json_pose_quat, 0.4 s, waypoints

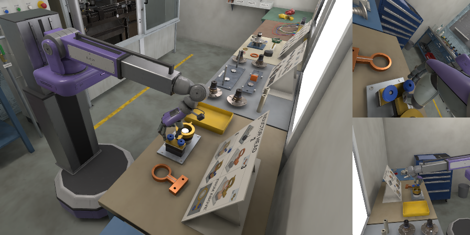R 675 -38 955, 0 0 -100, -74 -68 0, 36, tips 15 22 122, 23 73 123, 6 73 123, -9 31 78, -18 32 70. Camera 1012 -617 1594, -37 69 -62, 86 50 4
{"arm": {"position": [0.675, -0.038, 0.955], "rotation": [0.001, 0.915, -0.403, 0.000], "gripper": 0.036, "thumb": [0.015, 0.022, 0.122], "index": [0.023, 0.073, 0.123], "middle": [0.006, 0.073, 0.123], "ring": [-0.009, 0.031, 0.078], "little": [-0.018, 0.032, 0.070]}}

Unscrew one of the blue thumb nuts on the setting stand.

{"arm": {"rotation": [0.002, 0.921, -0.389, -0.002], "gripper": 0.025, "thumb": [0.015, 0.029, 0.122], "index": [0.023, 0.068, 0.123], "middle": [0.006, 0.066, 0.123], "ring": [-0.009, 0.031, 0.077]}}
